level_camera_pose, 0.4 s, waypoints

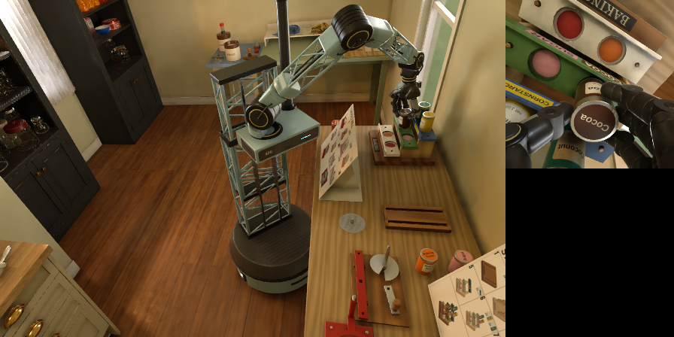R 660 891 1388, 10 99 1, -30 2 95, 47, tips 0 -31 175, 30 21 177, 0 39 178, -30 23 177. Base. Camera 1084, -8 64 77, 99 12 0
R665723597510599501470502595047t500500500i500500500m500500500r500500500 B500500500

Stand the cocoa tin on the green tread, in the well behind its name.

R665724597507600502470501595033t500522493i500492497m500480495r500491498
